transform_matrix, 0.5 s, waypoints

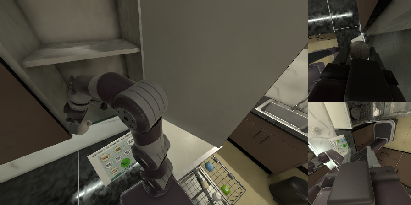R 288 -405 1267, 1 70 -71, -1 -71 -70, 42. L -175 502 1500, -44 15 -89, 35 94 -1, 62. Base. Head 60 40. Camera -17 71 1879, 38 66 -64, 87 -50 0
right matrix: 1.000 -0.007 0.014 0.288 -0.014 -0.711 0.703 -0.405 0.005 -0.703 -0.711 1.267; gripper: 0.042
left matrix: -0.829 0.349 -0.438 -0.175 0.315 0.937 0.149 0.502 0.462 -0.014 -0.887 1.500; gripper: 0.062
base: 0.000 0.000 0.000
head: 1.047 0.698

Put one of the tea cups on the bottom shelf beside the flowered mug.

right matrix: 1.000 -0.007 0.013 0.288 -0.015 -0.713 0.702 -0.403 0.004 -0.702 -0.713 1.267
left matrix: -0.825 0.357 -0.437 -0.171 0.323 0.934 0.154 0.645 0.463 -0.014 -0.886 1.498; gripper: 0.052
head: 1.046 0.698
